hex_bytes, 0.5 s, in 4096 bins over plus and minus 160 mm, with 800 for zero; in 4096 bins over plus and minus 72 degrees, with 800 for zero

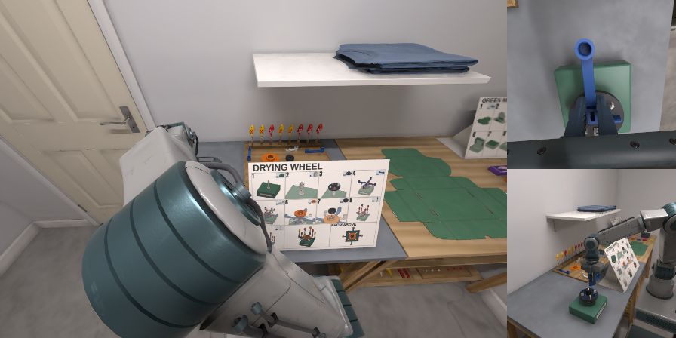R -187 473 369, 0 100 1, 4 1 -100, 12. Base. Camera 615, 0 69 72, 100 0 0

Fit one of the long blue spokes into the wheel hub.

7E682A84780F8037F3EF4800800800
